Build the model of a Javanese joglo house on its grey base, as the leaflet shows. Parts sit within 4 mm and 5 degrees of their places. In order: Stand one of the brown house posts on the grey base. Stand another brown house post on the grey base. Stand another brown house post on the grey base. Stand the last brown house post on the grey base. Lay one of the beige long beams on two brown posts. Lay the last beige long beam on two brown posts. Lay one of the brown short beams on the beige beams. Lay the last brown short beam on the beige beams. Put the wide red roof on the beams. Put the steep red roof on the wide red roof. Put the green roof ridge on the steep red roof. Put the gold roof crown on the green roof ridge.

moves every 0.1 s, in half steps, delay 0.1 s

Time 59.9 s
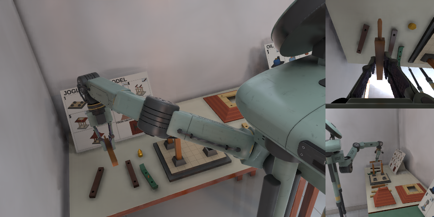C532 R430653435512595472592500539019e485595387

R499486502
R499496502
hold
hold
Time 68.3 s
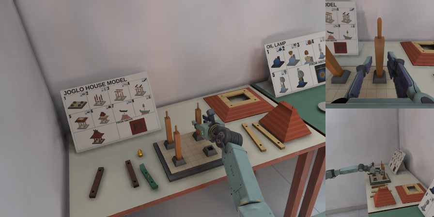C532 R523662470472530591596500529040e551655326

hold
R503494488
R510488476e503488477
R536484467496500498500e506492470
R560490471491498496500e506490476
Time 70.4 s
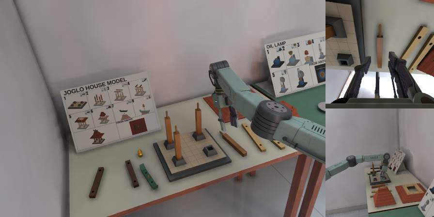C532 R554671472513595472592500539046e566616401

hold
hold
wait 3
R498502499
hold
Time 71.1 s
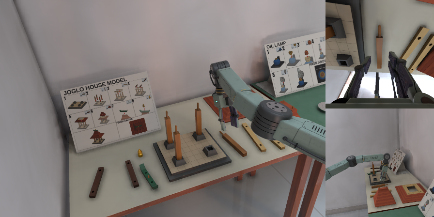C532 R554671472512595472592500540046e567616402

hold
hold
R502510496
R504526491
R504548484
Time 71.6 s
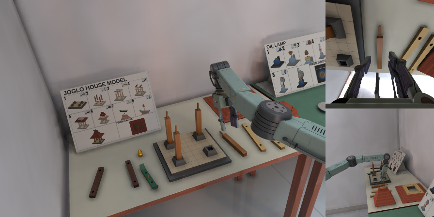C532 R554672472512595472592500539046e566617401

R504560480
R506556481
R504542484
R503524493
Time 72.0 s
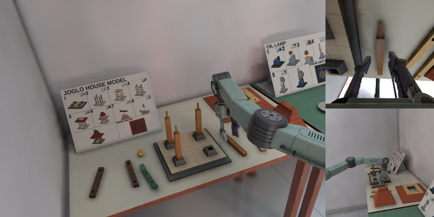C532 R555683468512595472592500539046e562621396

R503512499500502500460
R502506501500502500460
R500502500500500500460
R498500499501500498460
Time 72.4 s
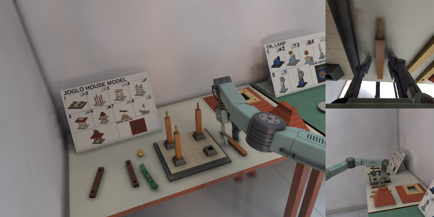C532 R556687468512595472592500539041e561622396

hold
R500500500500500500500
hold
hold
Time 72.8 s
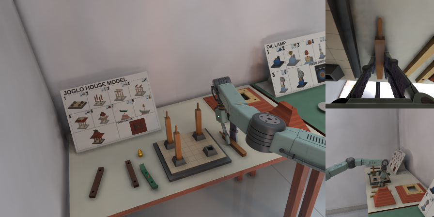C532 R556687467512595472592500539020e561623395

hold
R500492500
R498480499
R500460500
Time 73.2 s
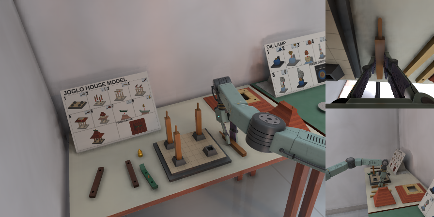C532 R556686467512595472592500539019e561622395

R502446501
R502450501
R502466501
R501482503
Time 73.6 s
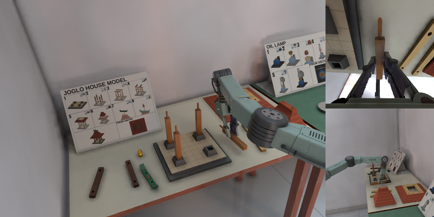C532 R556677467512595472592500539019e562618395

hold
R500500500
hold
R497498497
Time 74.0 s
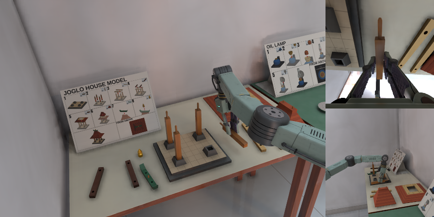C532 R556675468512595472592500539019e562617396

R491488490
R482474481506500502500
R472462475526502511500
R465456470549502518500
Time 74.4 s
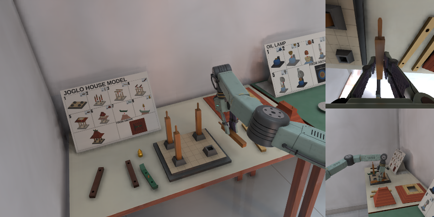C532 R553671465510596476592500538019e561615393

R469456472560502523500
R471460477562504522500
R475466481560504521500
R474468478562504522500
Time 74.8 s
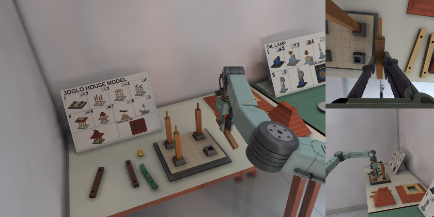C532 R547662460493598518593500536019e551607362

R473468478562506522500
R470468479562506522500e499554363
R468470478561504519500
R468472473561504519500
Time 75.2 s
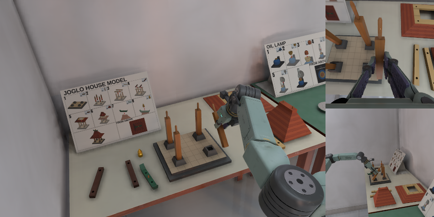C532 R541656455479577560594500533019e550612332

R468476469563504520500
R469484465561504519500
R468498463548504516500
R469510465530502511500
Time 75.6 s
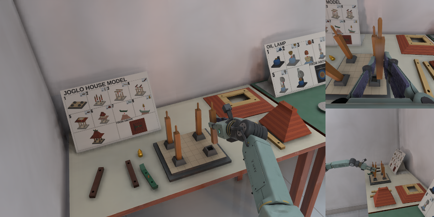C532 R534651448473541587595500530019e554635307

R479516478516500504500
R491516492
R498512499
hold
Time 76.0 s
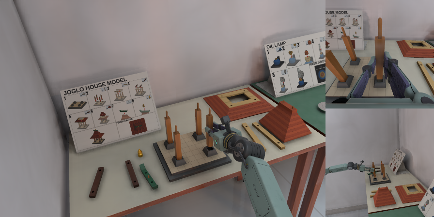C532 R530654444472531591596500530019e560648300

hold
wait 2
R499504502
R501508503
R501514503
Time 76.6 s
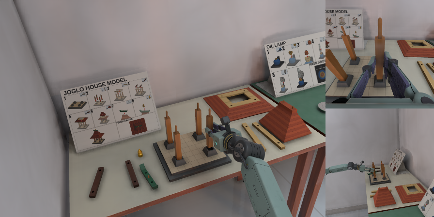C532 R530654444472531591595500530019e560648300

R501516503
R499518502
R500518500
R500522500
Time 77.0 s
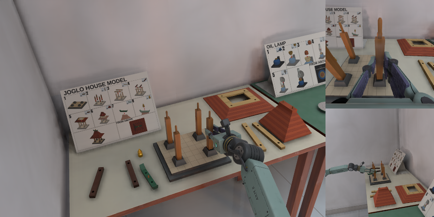C532 R531657445472531591595500530019e560651300

R499526502e504510500
R499520502e503504499
R499514502e502508501
R499508502e501510503
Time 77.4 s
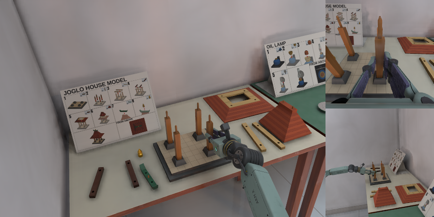C532 R531662445472531591595500530019e561653300

Re499506502
hold
hold
hold
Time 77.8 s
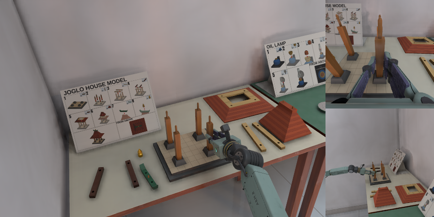C532 R531662445472531591596500530019e561654300

R499504502500500500521
hold
hold
hold
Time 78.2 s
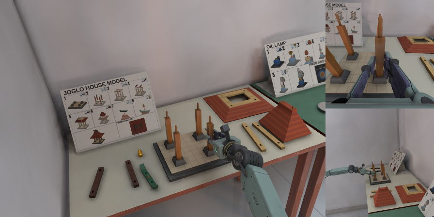C532 R531663445472531591596500530026e561654300

hold
hold
hold
hold
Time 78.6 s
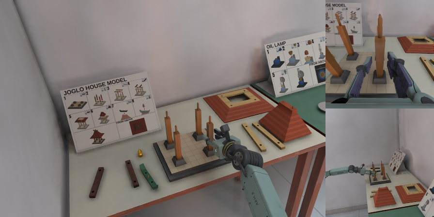C532 R531663445472531591596500530040e561654300

hold
hold
hold
R502494490
R508486477
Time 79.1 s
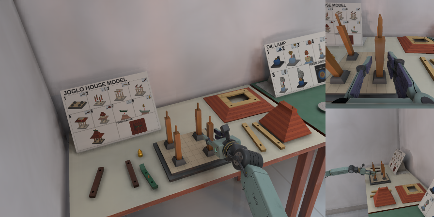C532 R531663445472531591596500530040e561654300

R527470466
R552460470496502498500
R571474506479504493500
R583494546462504488506
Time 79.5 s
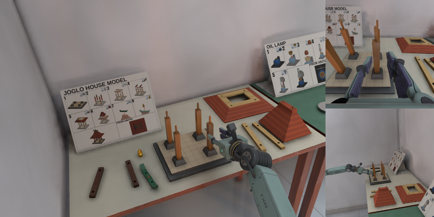C532 R536657439472532591596500529040e564651294

R582510563447506486500
R574518557439508485500e444352628
R571520554435508484500
R568526555437506484500
